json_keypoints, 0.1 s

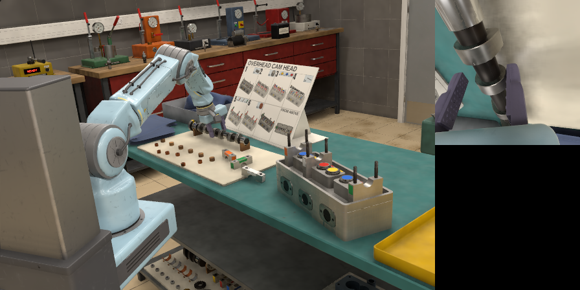R 777 45 43, 17 -10 -98, -85 50 -20, 48. Base. Camera -688 -627 535, 87 39 -32, 38 -92 -9
{"arm": {"points": [756.3, 56.7, 161.0, 806.1, 27.7, 50.3, 748.3, 61.5, 36.6]}, "base": [0.0, 0.0, 0.000]}

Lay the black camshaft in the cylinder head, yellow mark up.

{"arm": {"points": [756.9, 56.2, 161.0, 790.0, 37.0, 46.4, 766.0, 51.1, 40.6]}, "base": [-0.1, -0.1, 0.000]}
